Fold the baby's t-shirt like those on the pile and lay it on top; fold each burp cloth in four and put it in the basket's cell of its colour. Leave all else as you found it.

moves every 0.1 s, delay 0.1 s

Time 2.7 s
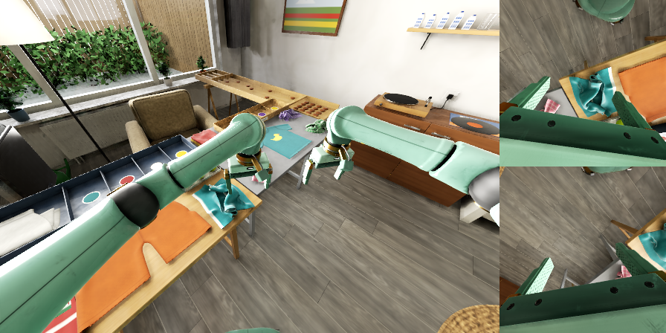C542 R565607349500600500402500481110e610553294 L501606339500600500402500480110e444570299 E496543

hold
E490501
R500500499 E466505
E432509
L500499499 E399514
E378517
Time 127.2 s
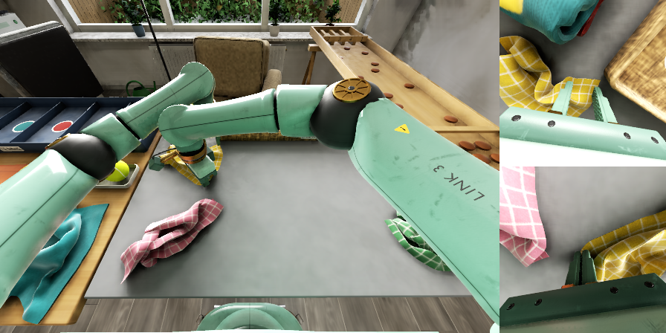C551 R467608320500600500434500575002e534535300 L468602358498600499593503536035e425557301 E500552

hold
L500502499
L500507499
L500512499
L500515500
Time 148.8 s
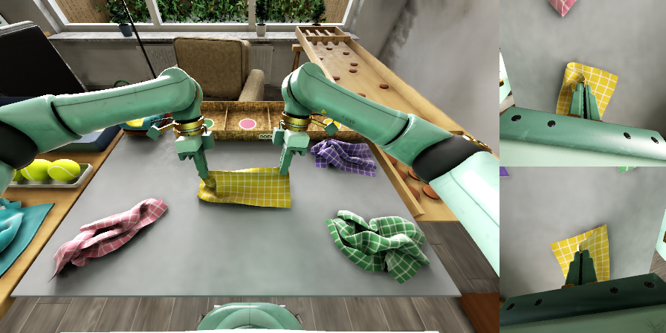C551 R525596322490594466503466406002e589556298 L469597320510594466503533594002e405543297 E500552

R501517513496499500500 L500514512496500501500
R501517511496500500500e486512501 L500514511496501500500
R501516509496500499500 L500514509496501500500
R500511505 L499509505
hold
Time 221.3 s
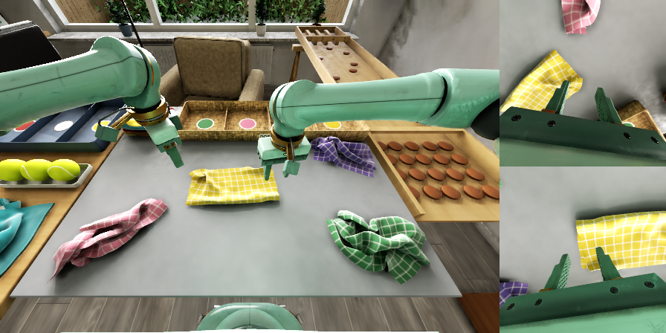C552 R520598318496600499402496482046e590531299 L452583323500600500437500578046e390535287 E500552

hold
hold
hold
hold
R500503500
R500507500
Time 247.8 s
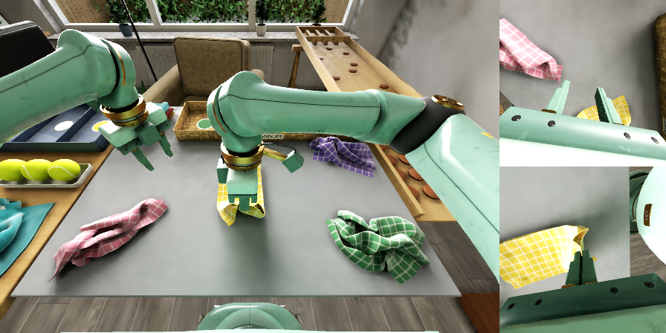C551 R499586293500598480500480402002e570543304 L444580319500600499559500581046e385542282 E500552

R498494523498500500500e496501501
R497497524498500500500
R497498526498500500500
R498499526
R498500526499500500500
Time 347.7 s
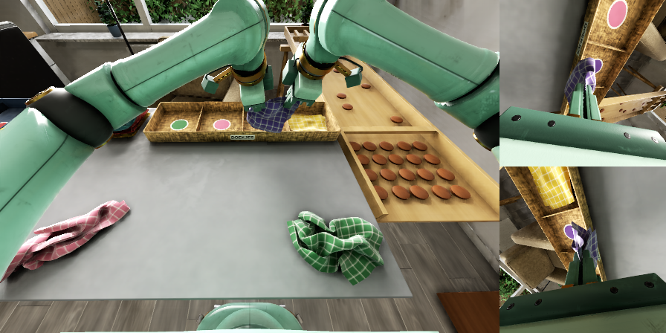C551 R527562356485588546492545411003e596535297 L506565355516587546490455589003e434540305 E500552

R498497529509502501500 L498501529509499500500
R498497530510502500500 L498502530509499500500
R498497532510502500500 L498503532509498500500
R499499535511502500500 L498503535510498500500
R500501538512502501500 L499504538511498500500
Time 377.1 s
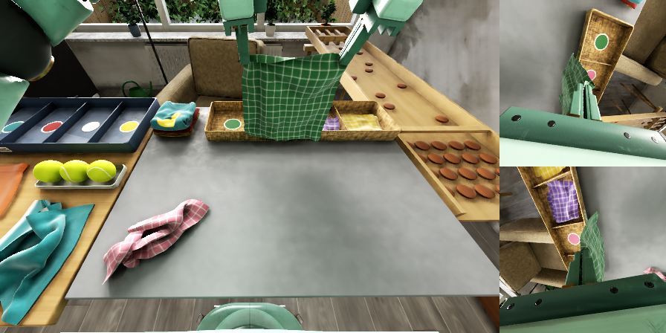C552 R553536353491595529497529404002e602518291 L499535351510595529495471596002e437510301 E500552

hold
hold
R494499499502500500500 L492500499502500500500
R488500499504500500500 L484500499503500500500
R484500499504500500500 L480501499504500500500
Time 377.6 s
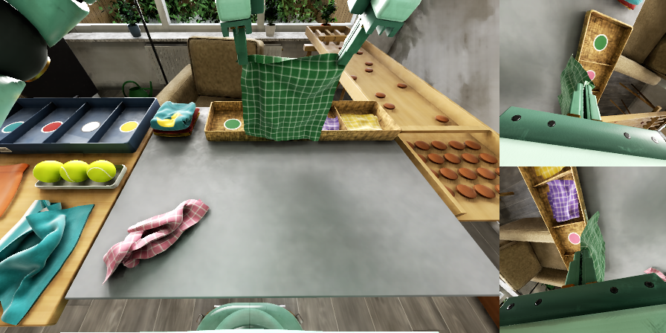C552 R551536353491595531497531405002e602518291 L497535351509595531495469595002e435511301 E500552

R486501499504500500500 L482501499504500500500
R489502498505501500500 L485502498504500500500
R491502498505500500500 L486502498504500500500
R492502498504500500500 L487503498504500500500
R493503498504501500500 L489504498504500500500
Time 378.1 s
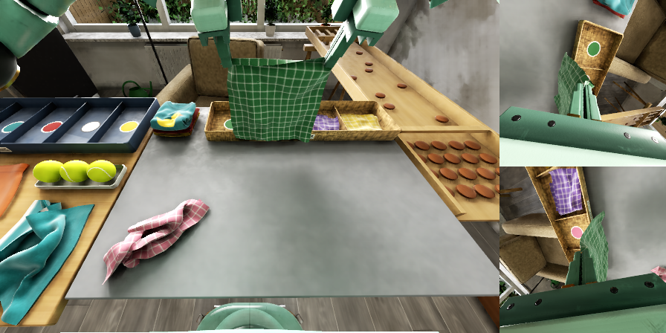C551 R545536352490592538496538408002e601520292 L488537351510592538495462593002e425513300 E500552

R495505498504501499500 L490505498503499500500
R497505498503500499500 L491505498503499501500
R498507498503500500500 L493506498503499501500
R498508498503501500500 L494508497503500501500
R499510497503501500500 L495510497502500500500
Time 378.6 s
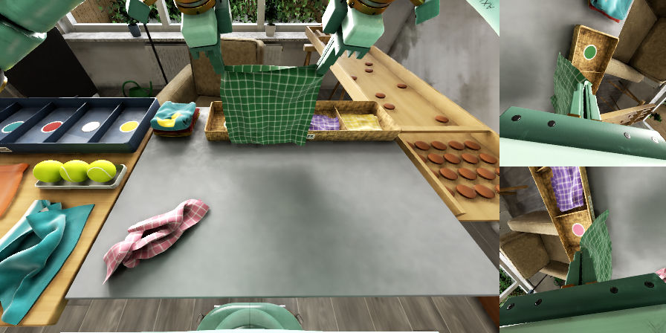C551 R542540351491590544496543410002e601522292 L485540350510589544495457590002e419516299 E500552

R500510496 L495511496502499500500
R501512495 L497512494
R502513493 L499513492500500501500
R503514490 L499515490499500501500
R502516487499500499500 L498516487498500501500
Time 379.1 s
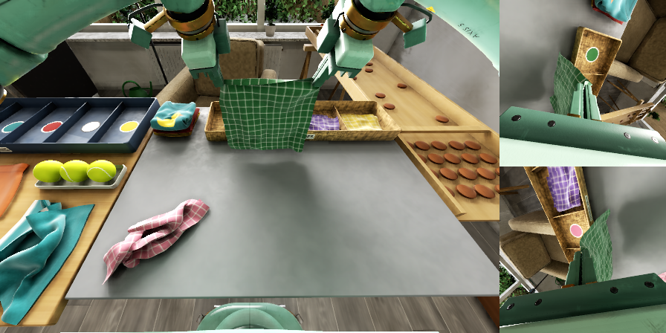C552 R541546349491589545495545411002e604526292 L484546347510589545495455589002e414519299 E500552

R502517485498500499500 L498516485
R502517484 L498517484498500500500
R502516482497500499500 L499517483496500500500
R502515480495500499500 L499515481495500501500
R502515477494500500500 L499514478494500501500
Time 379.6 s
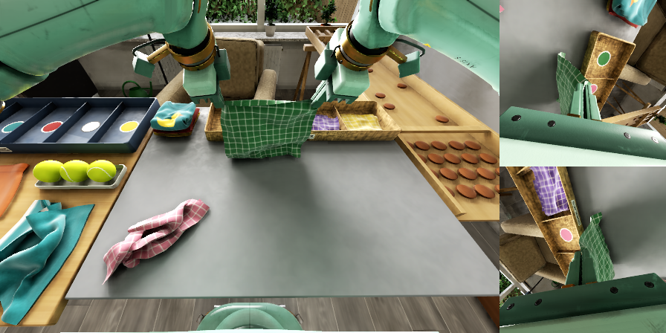C552 R541555341491590542496542409002e607530289 L483555339510590541495459591002e411523298 E500552

R502515475494500500500 L499515475494500501500
R502515474494500499500 L499515474494500501500
R502515473494499499500 L499515472494500501500
R502515472494499499500 L499514472494500500500
R503515472494500500500 L499514472494501500500
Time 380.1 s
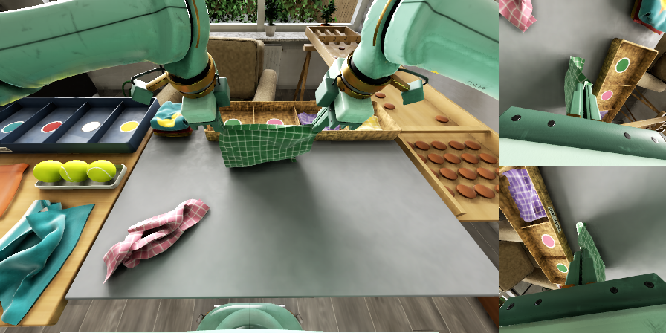C552 R541563328490594533497533406002e611531287 L483563326510594533496468595002e409523297 E500552

R502514473494500500500 L498515473494501501500
R502515474493500499500 L499515474494500501500e498506500
R502515475493499499500e504506497 L499515476493500501500
R502515476493499499500 L499515476492501501500
R502515477492499499500 L499515477492501501500
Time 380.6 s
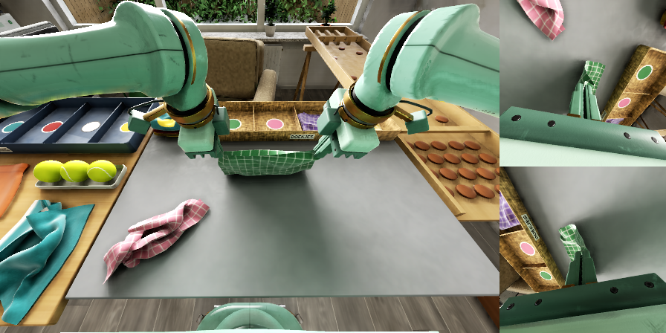C551 R541570315490597523498523403002e614532284 L483570314511597522497478597002e407526297 E500552

R502515477492500499500 L499515477493500500500
R502515477493500500500 L499515477493500500500
R502515477493499500500 L499515478493501501500
R502514478492499499500 L499514478493501501500
R502514478492499499500 L499514478492501501500
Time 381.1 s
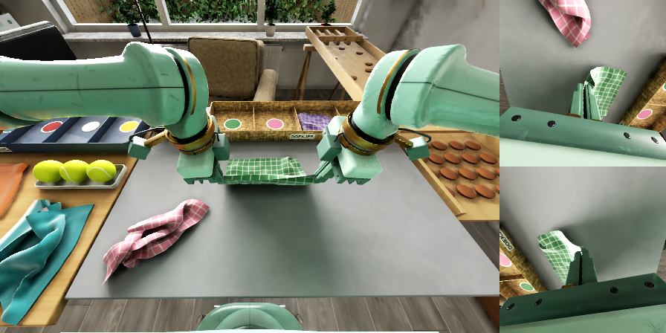C551 R541578303490599511499511401002e616535283 L483578302511599510498490599002e406529297 E500552

R502513478493499499500 L499514478492500501500
R502513479493500500500 L499513478492500501500
R502513479492500500500 L499513478493501501500
R502512479492499499500 L499512479493501500500
R502512479493499499500 L499512479493501500500
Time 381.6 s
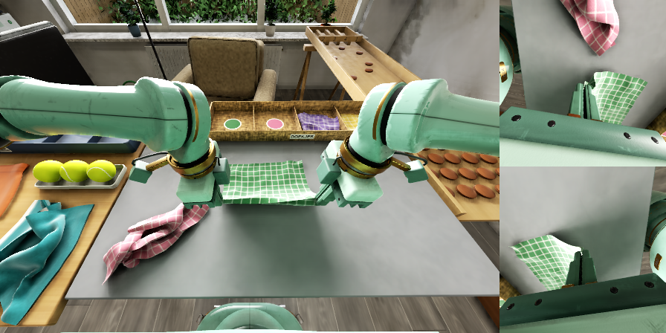C551 R541585293489599498500498400002e617539281 L483585291511599498499502600002e406533297 E500552

R501511479493499499500 L498511480493501501500
R501511479492499499500 L499510479492501501500
R502509481493499499500 L499509481493501501500
R502506487 L498507487495500501500
R502502494498500500500
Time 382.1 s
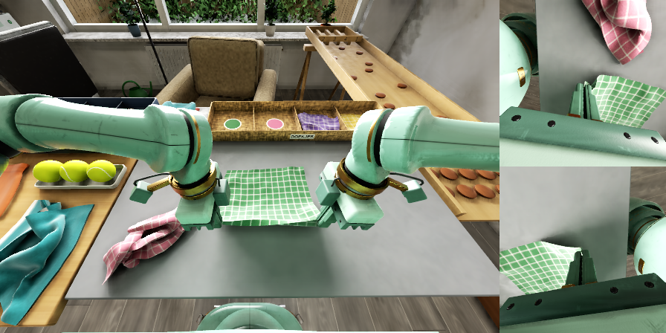C552 R541591283490599486502486401002e618542281 L483590282510598486501514599002e406538298 E500552

hold
hold
R502491508 L500490508e500496500
R502482517 L501482516
R502482522 L501481521
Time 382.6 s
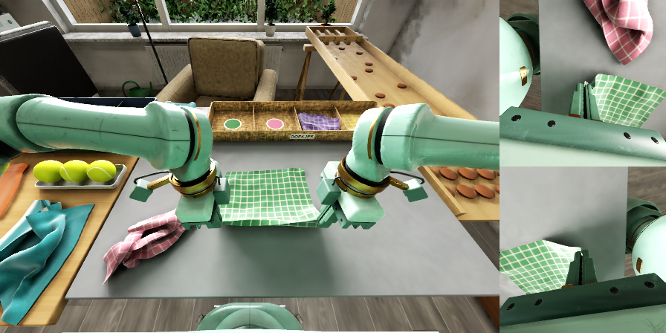C551 R541589285490598485502486401002e618542281 L483588283511598485500515599002e406538298 E500552

R502487522 L501487522
R502493523499500499500 L500493523
R502497525 L500498524499501500500
R502500526498500500500e494505506 L500500524498501500500
R502500527498500500500 L500501524498500501500
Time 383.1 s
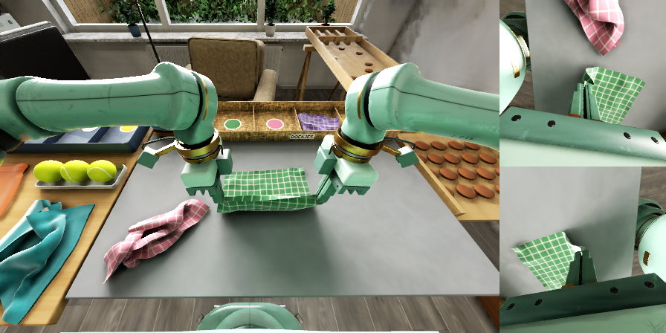C551 R541585297490598484502484401002e616538283 L484584295511598483501517599002e407535298 E500552

R502501527498499499500 L501501524498500501500
R502501526498499499500 L500501523498501500500
R501504525497500500500 L500504521497501500500
R501507526495500500500 L500508520495500501500
R502512525495499499500 L500513518495500501500
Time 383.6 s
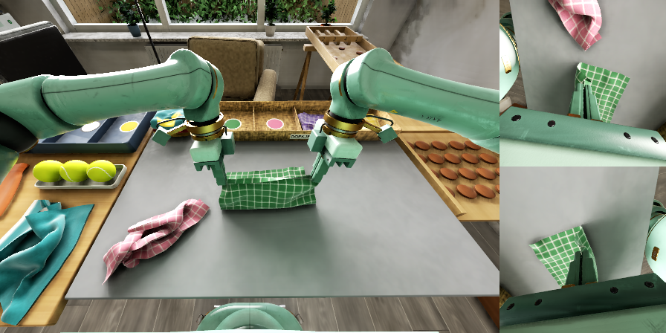C551 R542586310490597478502478402002e611540287 L485585307510597478501522598002e410537299 E500552

R502516525495499499500 L500516517495501500500
R502518523495500500500 L500518516495501500500
R501518521495500500500 L500518516495501501500
R501517520496499500500 L500518516495500501500
R501516518496499499500 L500517516495500500500
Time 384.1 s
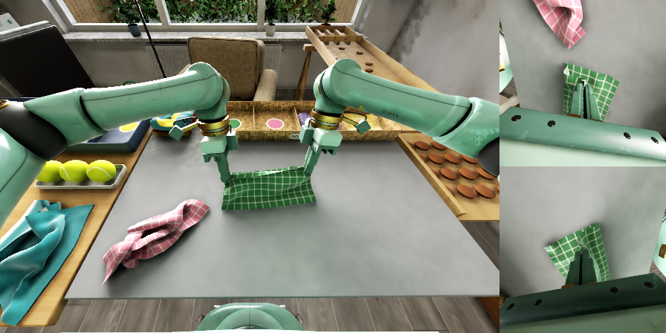C552 R542594322490594468503468405002e604544292 L485593315510594468502532595002e415542301 E500552

R501517516496500499500 L499517516496501500500
R501517515496500499500 L499516515496501500500
R501517514496500500500 L499517515496501501500
R501515512496499500500 L499516514496500501500
R502510508 L499511508
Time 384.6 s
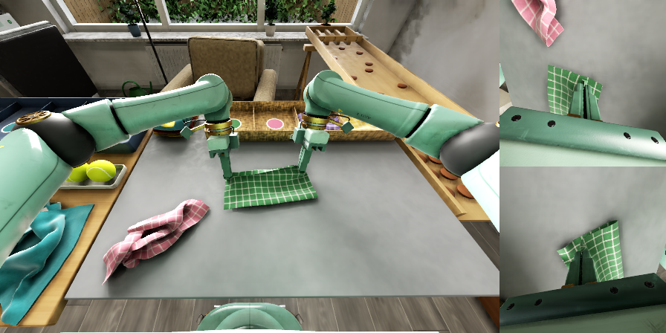C552 R542603330490591460504461408002e595549296 L485602324509591460503540592002e422548302 E500552

hold
hold
R501499499
R501499500500500500514 L500499500500500500509
R501498499500500500509 L500499499
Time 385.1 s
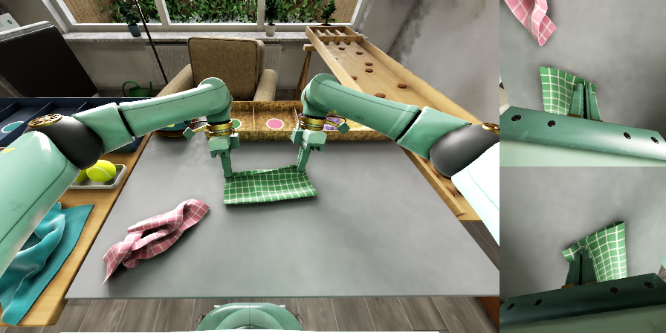C552 R542605331491591459505460409005e593550297 L485604325509591459503541591005e424550303 E500552

R501497498500500500504 L500497497500501500509
R501496497 L500497496
R500496498 L500497497
R500495505 L500498506
R500493514 L500497515
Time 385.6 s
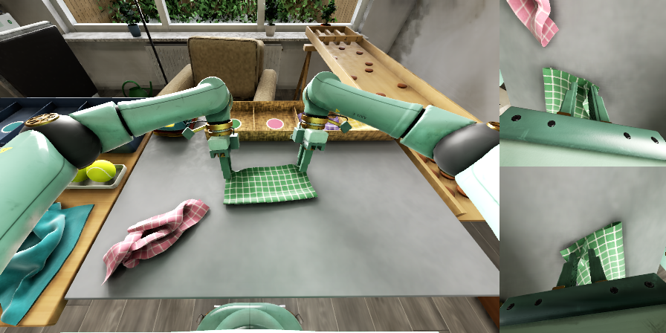C551 R542604331491591459504460409020e593550297 L485603324509591459503541591020e423549303 E500552

R500487519 L500490521
R500482519 L500485521
R500486512 L500487513
L500495504
hold
